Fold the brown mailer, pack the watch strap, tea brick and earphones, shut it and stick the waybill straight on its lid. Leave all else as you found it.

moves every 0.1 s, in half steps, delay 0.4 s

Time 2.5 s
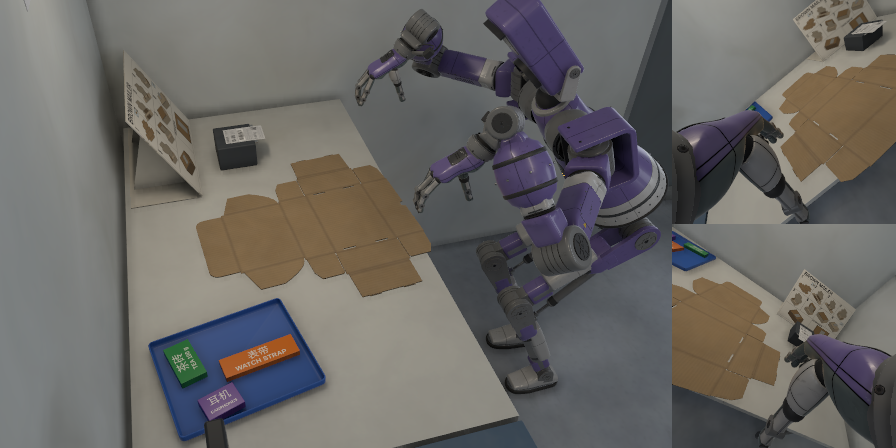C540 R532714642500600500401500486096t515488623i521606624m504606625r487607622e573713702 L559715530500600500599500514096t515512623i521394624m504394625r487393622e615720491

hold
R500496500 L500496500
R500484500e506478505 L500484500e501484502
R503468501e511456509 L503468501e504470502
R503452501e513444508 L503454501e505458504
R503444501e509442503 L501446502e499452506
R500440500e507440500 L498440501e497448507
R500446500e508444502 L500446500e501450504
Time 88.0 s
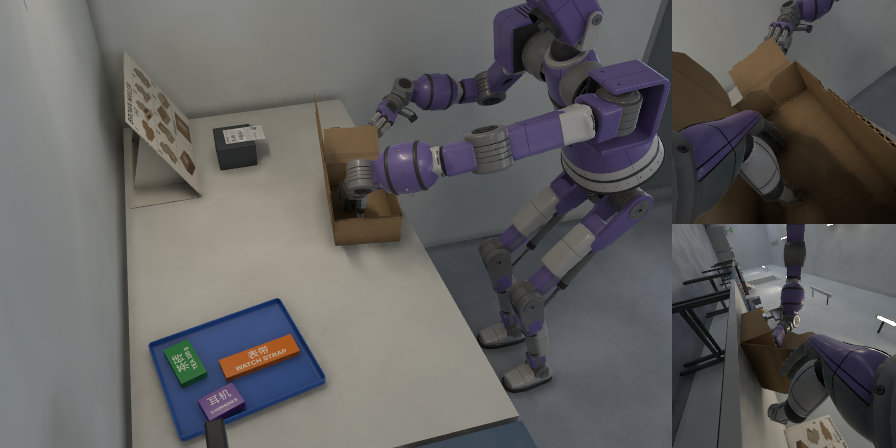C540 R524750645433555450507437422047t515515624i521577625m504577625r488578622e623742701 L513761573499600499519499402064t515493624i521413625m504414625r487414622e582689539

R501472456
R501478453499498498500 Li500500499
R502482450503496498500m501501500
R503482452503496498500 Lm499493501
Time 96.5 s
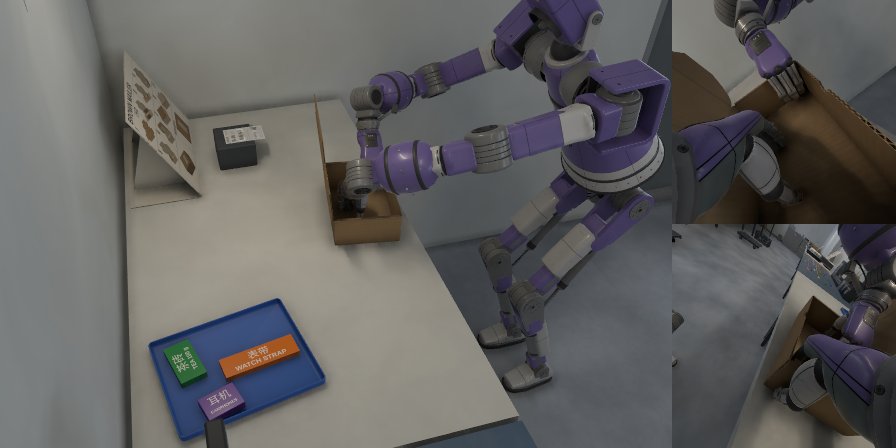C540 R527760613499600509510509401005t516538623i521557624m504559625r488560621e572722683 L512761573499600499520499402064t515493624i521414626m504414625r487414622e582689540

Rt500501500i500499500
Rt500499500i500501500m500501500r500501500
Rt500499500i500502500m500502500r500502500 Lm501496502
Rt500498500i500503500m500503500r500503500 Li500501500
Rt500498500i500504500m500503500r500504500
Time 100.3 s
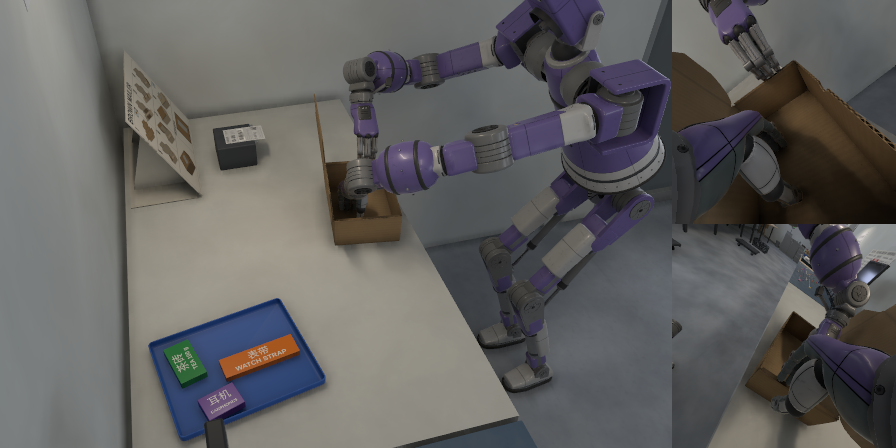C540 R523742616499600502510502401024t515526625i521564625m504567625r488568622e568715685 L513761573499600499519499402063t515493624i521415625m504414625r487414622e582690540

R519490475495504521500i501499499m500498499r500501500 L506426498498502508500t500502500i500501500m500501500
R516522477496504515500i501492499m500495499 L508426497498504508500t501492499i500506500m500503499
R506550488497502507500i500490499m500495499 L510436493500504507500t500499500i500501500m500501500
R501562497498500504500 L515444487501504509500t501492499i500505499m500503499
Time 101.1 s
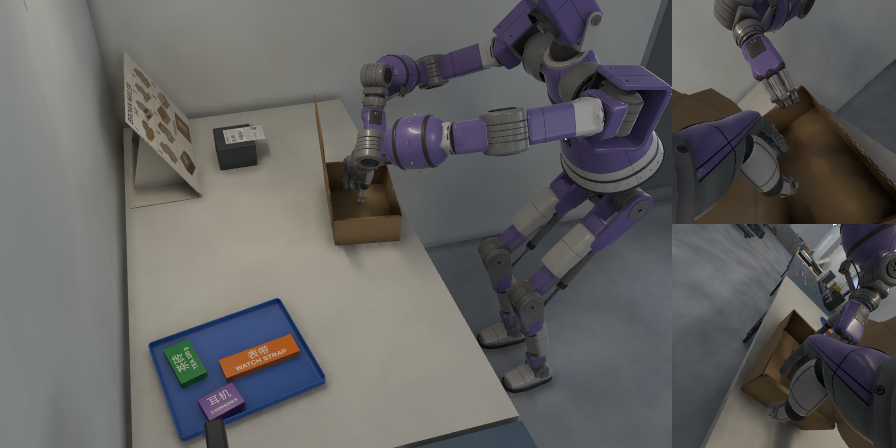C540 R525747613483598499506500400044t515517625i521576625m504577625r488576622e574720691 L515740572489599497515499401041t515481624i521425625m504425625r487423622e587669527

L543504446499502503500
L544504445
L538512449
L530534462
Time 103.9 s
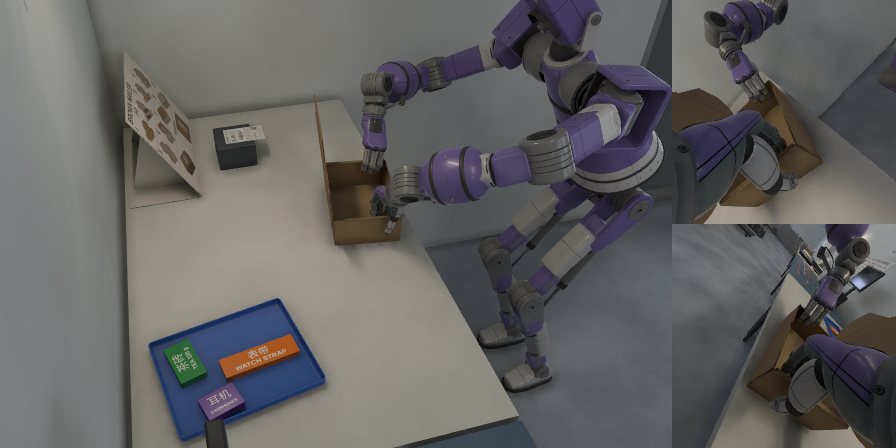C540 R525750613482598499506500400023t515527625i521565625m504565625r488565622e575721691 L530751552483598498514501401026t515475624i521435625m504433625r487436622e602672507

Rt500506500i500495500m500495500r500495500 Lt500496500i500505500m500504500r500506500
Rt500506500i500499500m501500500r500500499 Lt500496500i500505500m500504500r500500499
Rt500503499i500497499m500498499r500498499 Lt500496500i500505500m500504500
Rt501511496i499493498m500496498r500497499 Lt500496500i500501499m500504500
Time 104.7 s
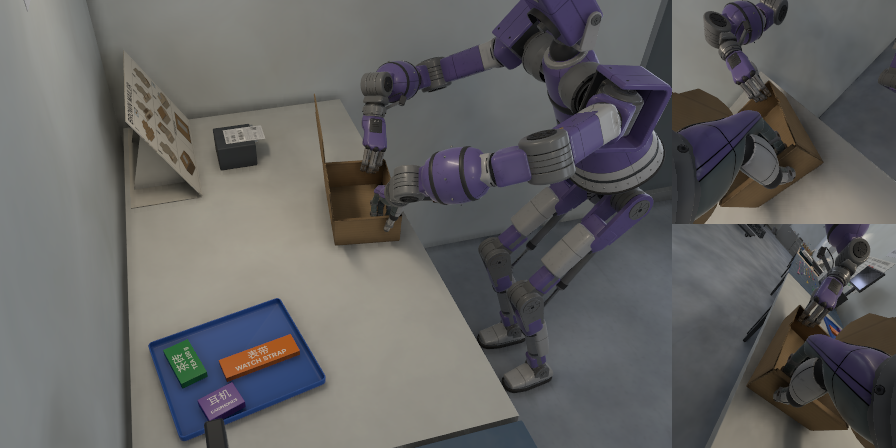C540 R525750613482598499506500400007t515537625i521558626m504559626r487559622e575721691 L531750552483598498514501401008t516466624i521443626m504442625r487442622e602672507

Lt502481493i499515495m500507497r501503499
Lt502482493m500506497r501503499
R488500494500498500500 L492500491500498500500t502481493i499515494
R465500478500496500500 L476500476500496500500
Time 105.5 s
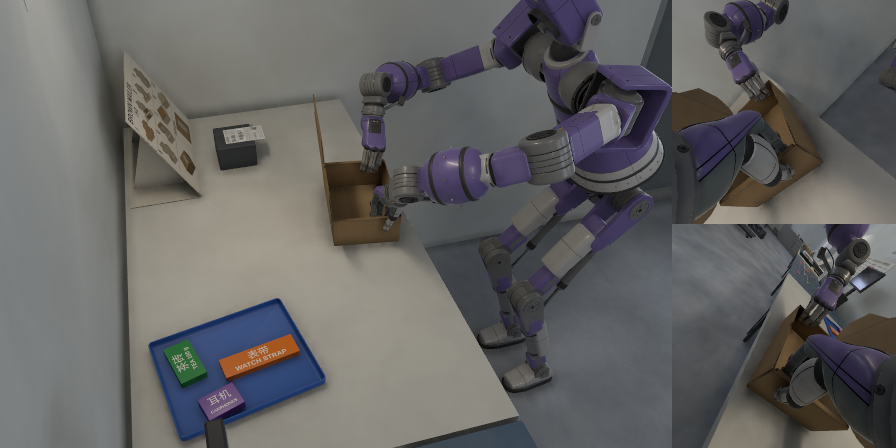C540 R524750612482598498507500400005t515538624i521557626m504558626r488559622e575721690 L530750551483598498514501401005t515463624i521445626m504443625r488442621e601672507

R431500458501492502500 L451502458500490500500
R434502454501492502500 L453502457500490500500
R436504454498492501500 L456502458498490501500
R441502461499492503500 L459500463498492501500
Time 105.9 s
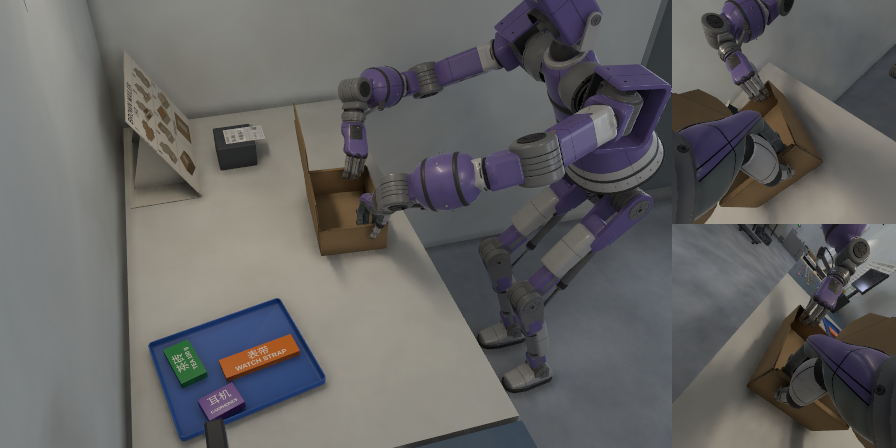C540 R509750603483599497514500401005t515538624i521557626m504558626r488559622e565717673 L519750542483598497521500402004t515463624i520444626m504443625r488442621e597677511

R444502466501494502500 L464500466498492501500
R465502478 L477500477
R487502492501500502500
hold
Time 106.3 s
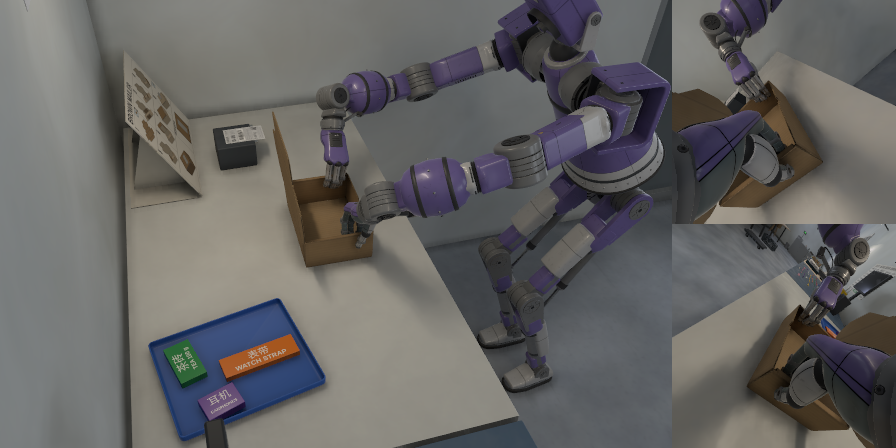C540 R496751594483599496521499402005t515538624i521557625m504558626r488559622e558708655 L510750534483598496527501404004t515463624i520444626m504443625r488442621e591683519

hold
Rt502516494i500490496m500494497 Lt502485495i500512496m501505499r500502499
Rt501506498i500496499m500498499r500499500 Lt501494498i500505498m500502499r500501500
Rt500499500i500501500m500501500r500501500 Lt500501500i500499500m500499500r500499500
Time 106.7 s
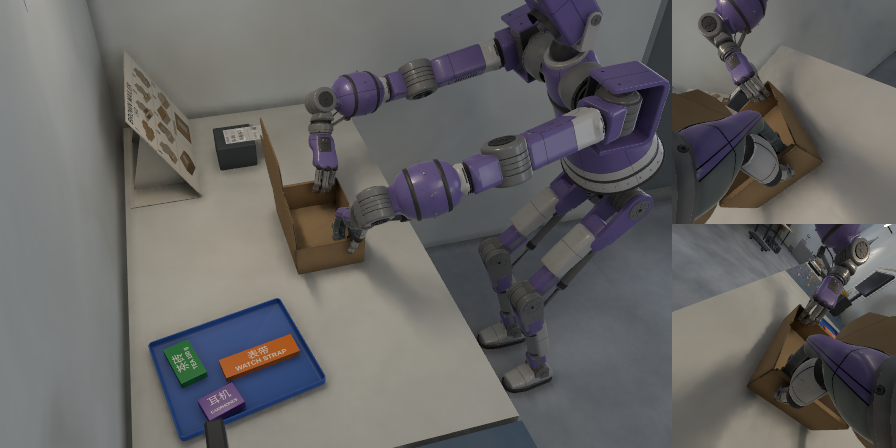C540 R492750591483598496523500403005t515538624i521557625m504558626r488559622e557702646 L508750531483598495529500404004t515463624i520444626m504443625r488442621e588686524

Rt500499500i499501500m500501500 Lt500501500
Rt500498500i499502500m500502500r500502500 Lt500502500i499498500m500498500r500498500
Rt500498500i500502500m500502500r500502500 Lt500502500i499498500m500498500r500497500
R498502501t500494500i500505500m500505500r500505500 Lt500505500i500495499m500495499r500495500
Rt500489500i500511499m500511499r500510499 Lt500510500i500487499m500489500r500490500
Rt500485500i500515499m500515499r500511499 Lt500515500i501484499m500485500r500489500
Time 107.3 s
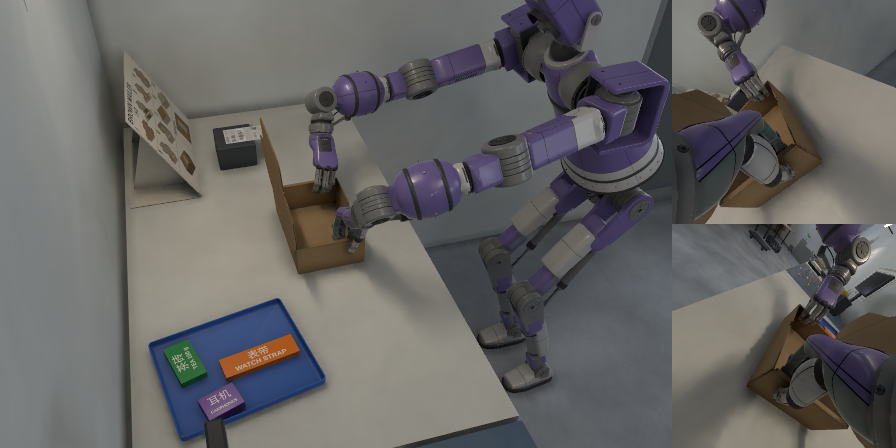C540 R492750591482598496522500403008t515537625i521559626m504560626r488560622e557702647 L507750531483598495529500404008t515465624i521442626m504442625r488441622e588686524

Rt500483500i500516500m500516500r500512500 Lt500517500i501483500m500483501r500484500
Rt500486500i500512500m500511500r500513500 Lt500518500i501484500m500483500r500486500
Rt500491500r500509500 Lt500517500i500484500m500483500r500484500
Li500489500m500490500r500487500
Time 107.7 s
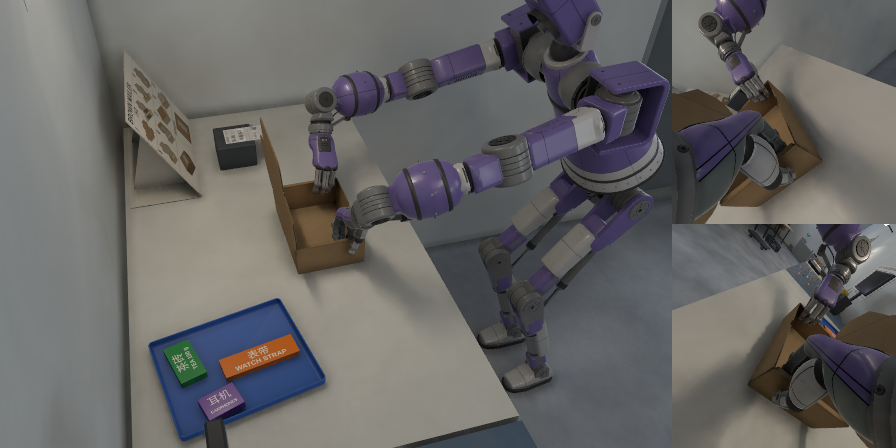C540 R491751591483598496522500402019t515531625i521564626m504565626r488566622e557702647 L507750531483598495529500404018t515470624i520437626m504436625r488436622e588686524

hold
hold
hold
hold
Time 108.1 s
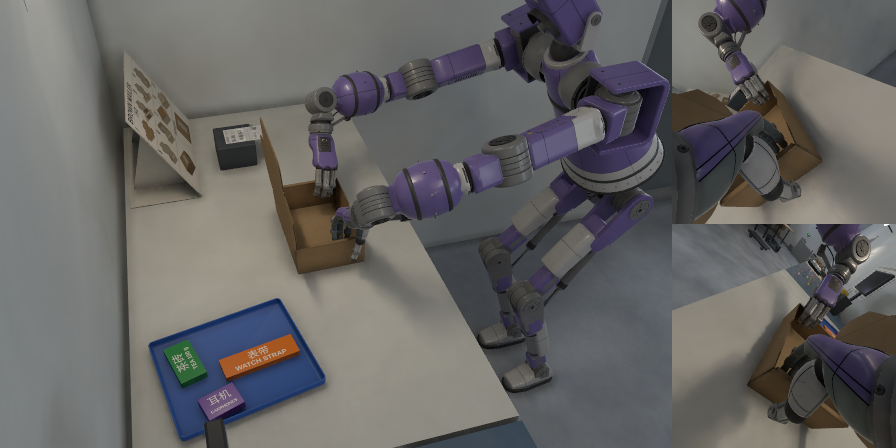C540 R491751591483598496522500402053t515514625i521581625m504581625r488581622e557702647 L507750531483598495529500404061t515491625i521415626m504415625r488417622e588686524

hold
R500498500 L500498500
R502482499 L500484500
R503462498 L502464499
R502442499 L503444501
R498432501 L504432499
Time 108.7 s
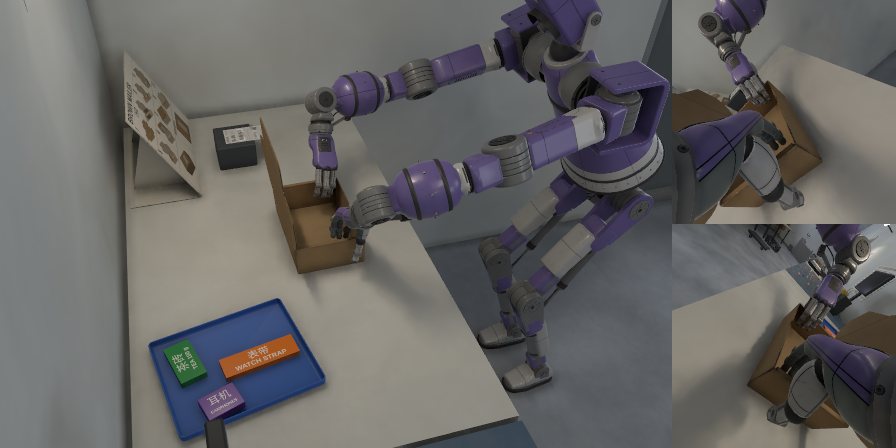C540 R491751591483598496522500402055t515512625i521582625m504582625r488582622e557702647 L507750531483598495529500404072t515497624i521410626m504410625r488409622e588686524

R514424520 L526426489502498499500
R536424545 L553428475e559428430
R549440571498508497500 L579442460502494496500
R548454583494518495500e518530614 L591460452503490493500
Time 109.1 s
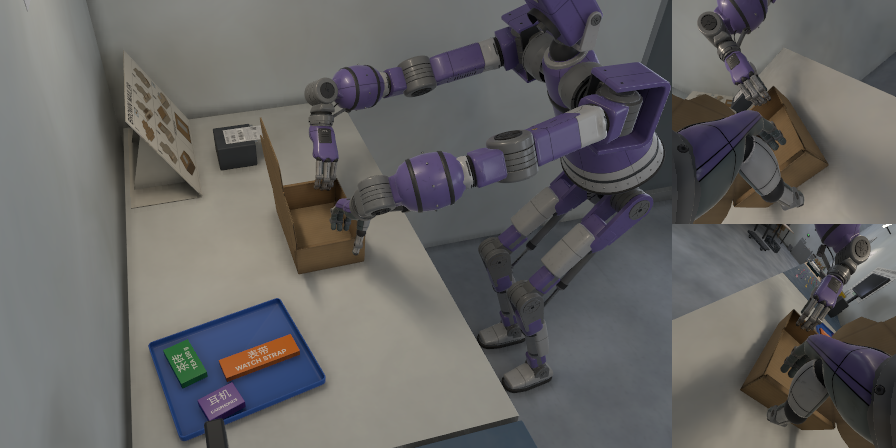C540 R492742591483598496522500402055t515512625i521582625m504582625r488582622e556701648 L508742531483598495529500404072t515497624i521410626m504410625r488409622e590681521

R543472590493526493500 L595478441503486491500
R540476592492532491500 L595482437504486492500
R538478593489536491500 L594484435504488492500
R537480596489536491500 L590486437504488492500
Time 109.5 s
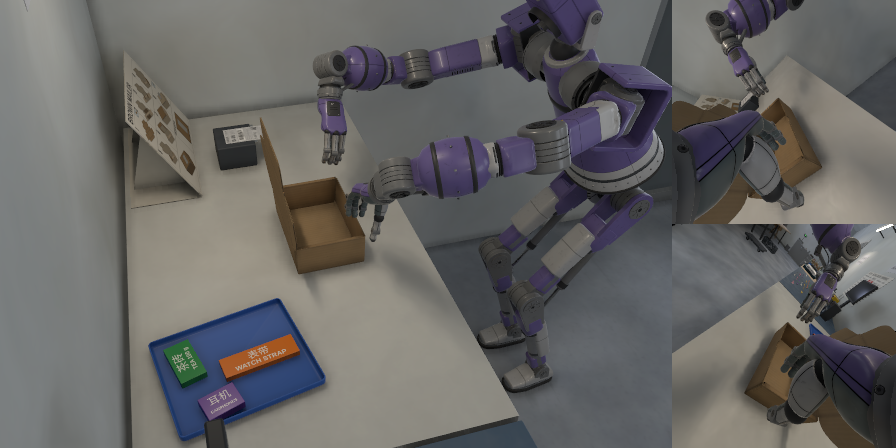C540 R500727603483598496516498401055t515512625i521582625m504582625r488582622e557703667 L522729524485599495533500406072t515497624i521410626m504410625r488409622e605666505

R538478600490536490500 L561490455503492493500
R540478599490534490500 L525496483
R539478602489536491500
R535478600489536491500
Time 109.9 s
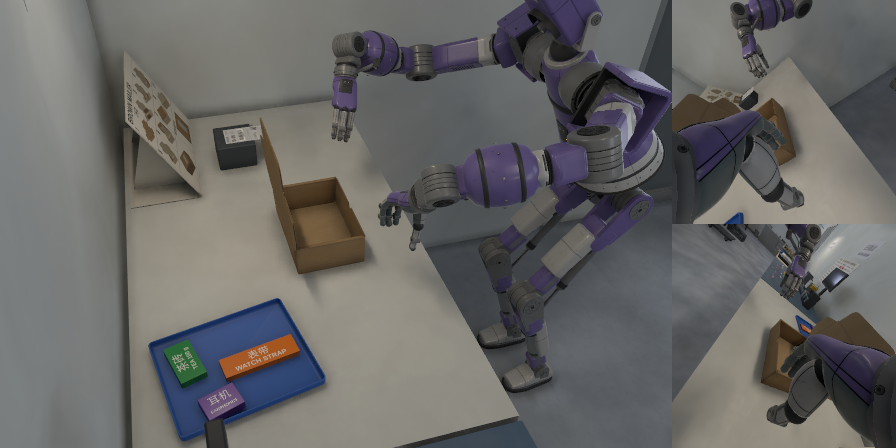C540 R507723619486599493495492400055t515512625i521582625m504582625r488582622e563707683 L539726513490599496541501409072t515497624i521410626m504410625r488409622e619663495

R534474598492536491500
R535476593492534491500
R524484559494522495500e556462556
R509494523
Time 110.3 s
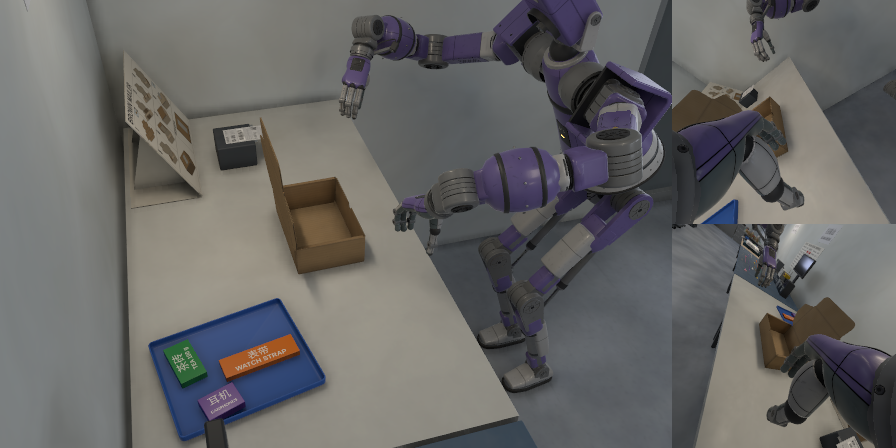C540 R516718642490599488467485407055t515512625i521582625m504582625r488582622e580707708 L544725509492600497543501410072t515497624i521410626m504410625r488409622e627663492

hold
hold
hold
L499500503
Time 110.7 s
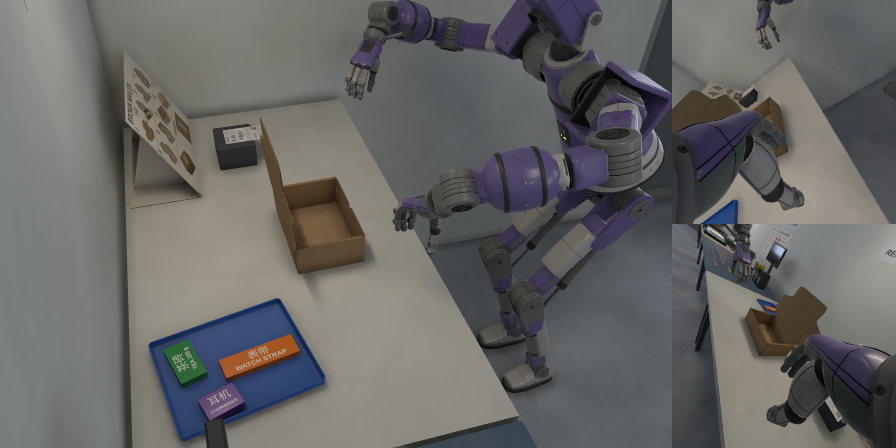C540 R521714654491598485451482415055t515512625i521582625m504582625r488582622e591701719 L544725509492600497543500410072t515497624i521410626m504410625r488409622e627663492

L496502508501504504500
L493506517503510508500
L491508528504516512500
L485510542504522517500
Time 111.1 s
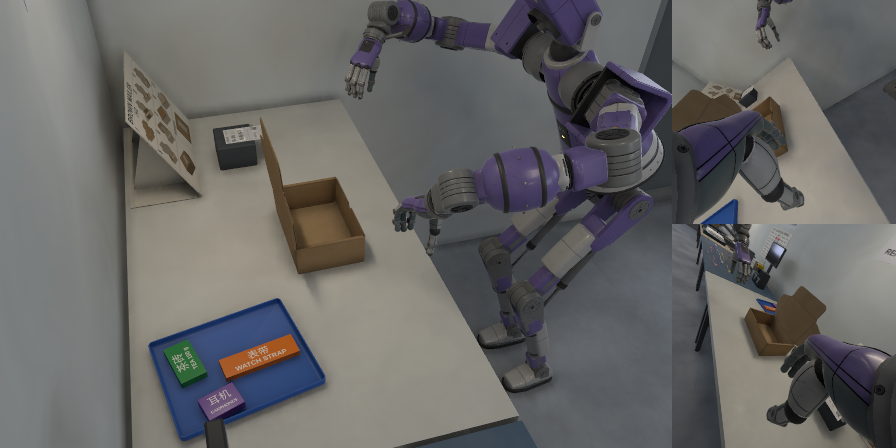C540 R521714654491598485451482414055t515512625i521582625m504582625r488582622e591701720 L544725509492600497543500410072t515497624i521410626m504410625r488409622e626663492

L482510551505526521500e490512502
L479512561507528524500e486510505
L477514572508530529500e485510506
L475512580510532535500e482516505
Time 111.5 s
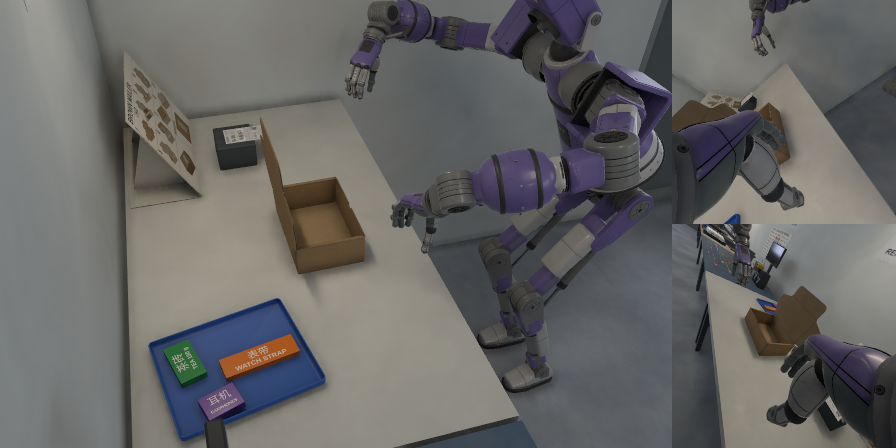C540 R521714654491598485451483414055t515512625i521582625m504582625r488582622e591701720 L542726515484599500533505406072t515497624i521410626m504410625r488409622e625665492

L470508587513530540500e483522504
L461496591518522546500e483526504
L445480585525506551500e483532504
L429462562533484550500e493536500
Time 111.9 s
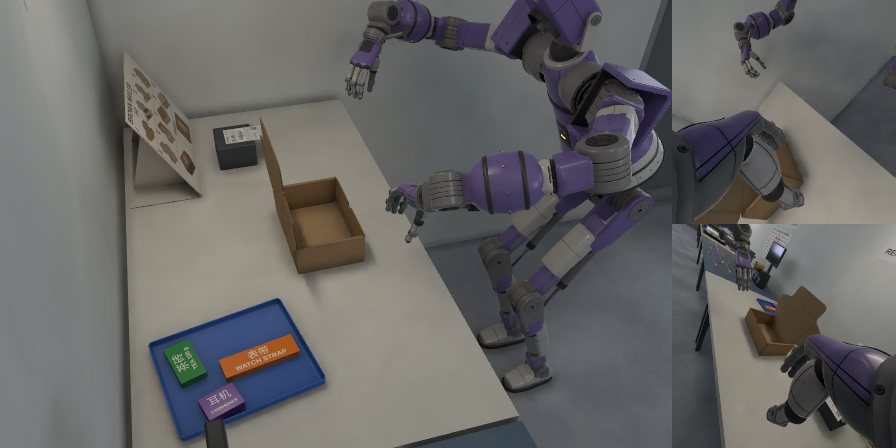C540 R521714654491598485451483414055t515512625i521582625m504582625r488582622e591701720 L537728527469595508514513402072t515497624i521410626m504410625r488409622e623666493

L418450523535462544500e502538496
L416450481534446532500e508536494
L423460446533436519500e514534493
L436480425528434505500e514538493
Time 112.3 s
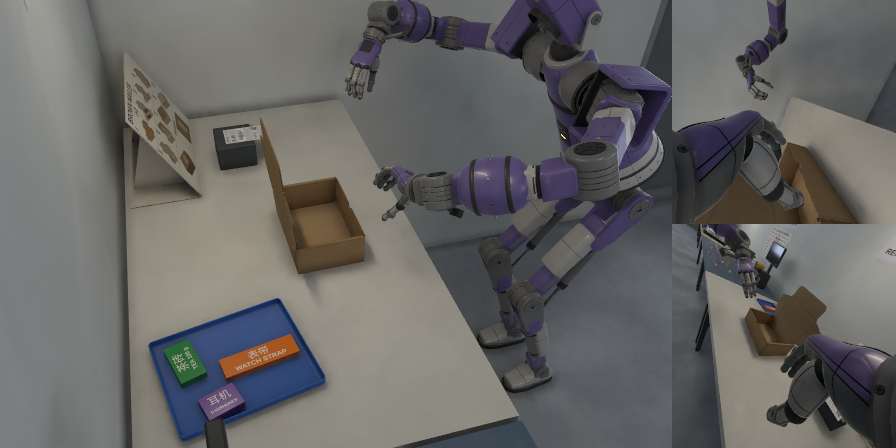C540 R521714654491598485451483414055t515512625i521582625m504582625r488582622e591700720 L527726545442577525497528404072t515497624i521409626m504410625r488409622e619671494

L453506415524434493500e519540492
L473528412521438481500
L496548413517444469500
L516564418515452458500e524536493
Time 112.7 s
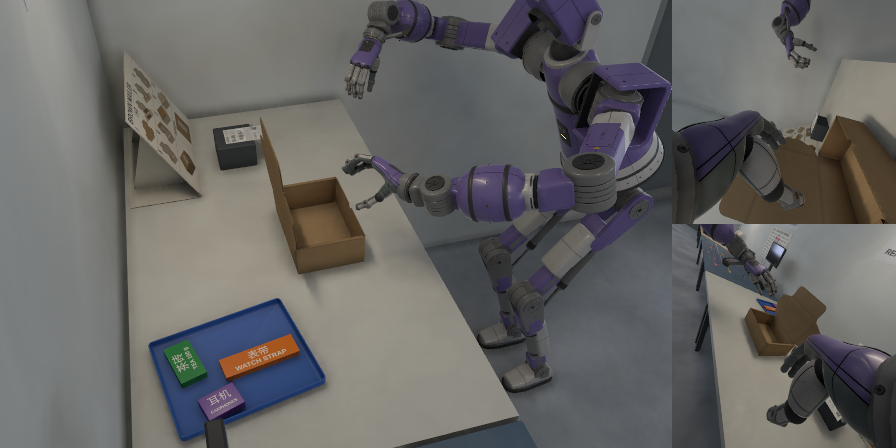C540 R521714654491598485451483414055t515512625i521582625m504582625r488582622e591700720 L510716540421560514524551417072t515497624i521409626m504410625r488409622e620678493

L537570420510458452500e530534491
L562572425507470447500e536534489
L576558427502482447500e538522488
L586542438501496448500e538514488
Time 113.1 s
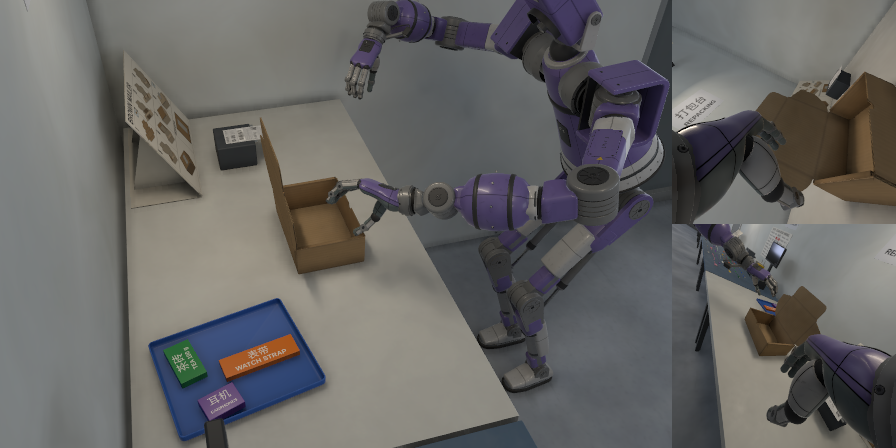C540 R521714654491598485451483414055t515512625i521582625m504582625r488582622e591701720 L506723522431572491562553442072t515497624i521409626m504410625r488409622e622684492

L592524450501506453500e538508488
L596512463503516459500e541504489
L588500476506522467500e533502492
L582492485509524472500e531500493
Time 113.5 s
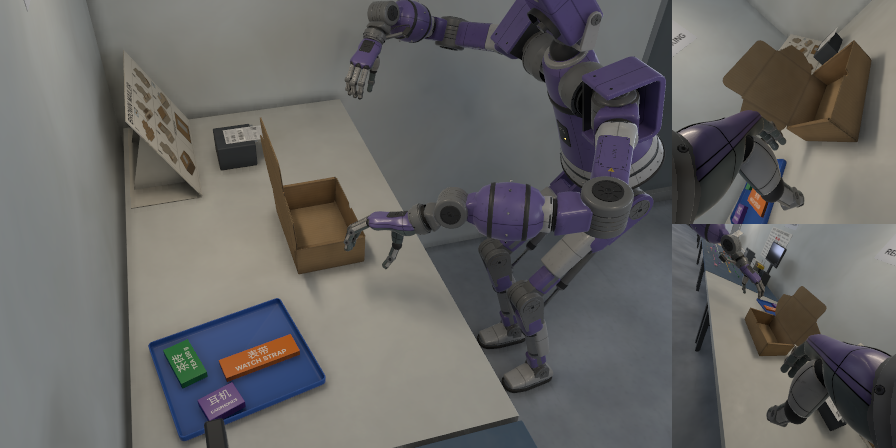C540 R521714654491598485451482414055t515512625i521582625m504582625r488582622e591700720 L520737507463592484586527457072t515497624i521409626m504410625r488409622e629691490

L575488492510526476500e525502495
L567484498509526482500e521500495
L553482500510524486500e522498497
L543482502509520492500e515498497
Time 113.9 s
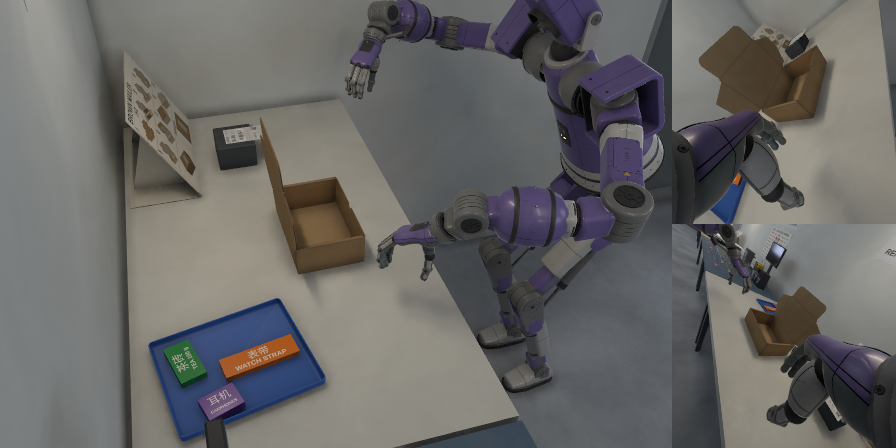C540 R521714654491598485451482414055t515512625i521582625m504582625r488582622e591700720 L539739501488599489585505447072t515497624i521409626m504410625r488409622e637692488

L529486499507514495500
L519492499505508497500
L507496500
hold
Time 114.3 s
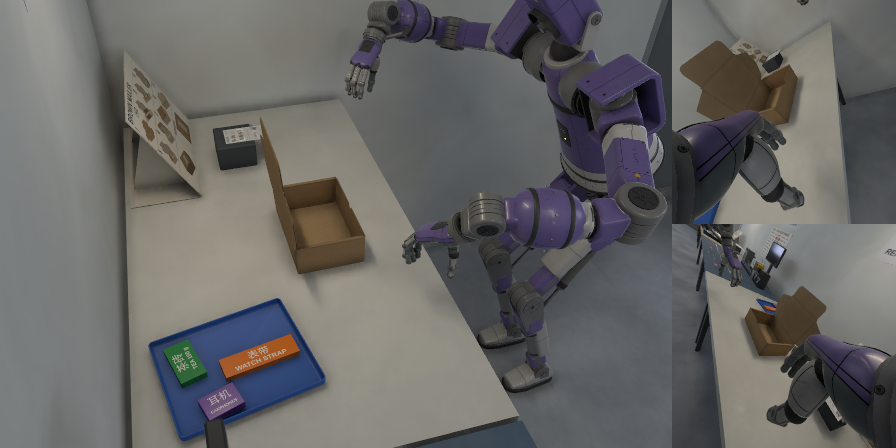C540 R521714654491598485451483414055t515512625i521582625m504582625r488582622e591701720 L554736501498600498573500432072t515497624i521409626m504410625r488409622e643692486

L500500500499500498500
hold
hold
B501501499
